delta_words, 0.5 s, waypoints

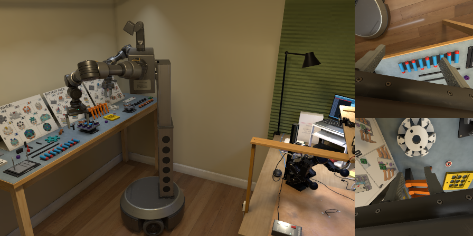R -632 765 2528, -5 99 -11, 90 0 -43, 42. L -621 697 1677, 0 100 0, -79 0 -61, 110. Base. Camera 900, 0 36 93, 100 0 0

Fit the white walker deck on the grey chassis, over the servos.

R right 83 away 170 tipaway 4 tipright 2 L right 0 B500500500
